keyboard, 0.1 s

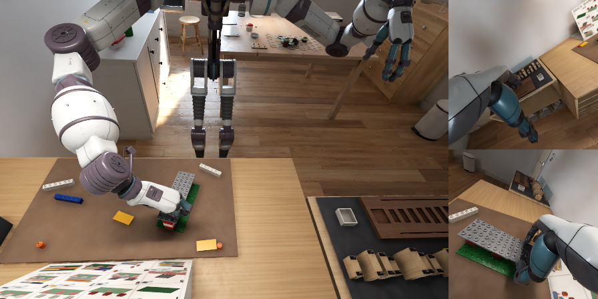R -134 664 321, 4 100 9, 97 -1 -23, 33, tips 23 21 137, 24 95 139, 9 55 82. L 552 336 721, 0 100 0, -6 0 100, 119, tips 21 13 152, 30 -130 154, 6 -130 154. Base. Camera 748, 4 74 67, 100 -6 0

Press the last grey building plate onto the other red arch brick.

R> r1 x3 thumb 0 -3 1 index 0 2 1
